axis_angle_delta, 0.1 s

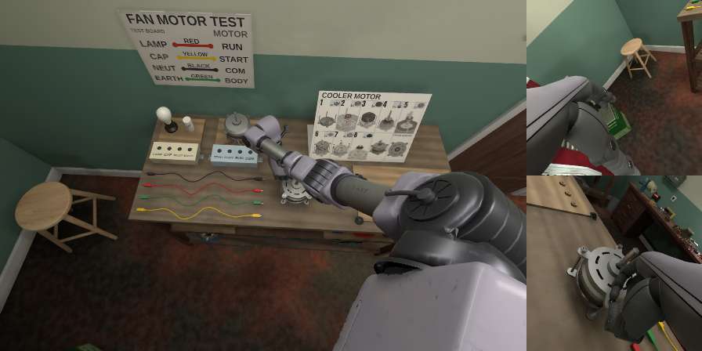R 350 -445 75, 0 0 -100, -91 42 0, 0, tips 16 36 108, 22 55 110, 5 44 70, -11 40 62, -27 38 57. L 265 414 197, 0 0 -100, -99 -14 0, 96, tips 15 12 123, 26 -105 124, 5 -106 125, -16 -106 122, -40 -102 103. Base. Head -57 65. Camera 193 -51 953, 23 -35 -91, -84 -54 0

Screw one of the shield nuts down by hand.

right position: 0.0 0.0 0.0; rotation: 0.01 0.00 -1.00 1.3; thumb: 0.1 0.5 -0.2; index: -0.1 -0.6 -0.3; middle: 0.0 0.0 -0.3; ring: 0.0 0.1 -0.3; little: 0.0 0.0 -0.2
left position: 0.0 0.0 0.0; thumb: 0.0 0.0 0.0; index: 0.0 0.0 0.0; middle: 0.0 0.0 0.0
base: 0.0 0.0 0.0
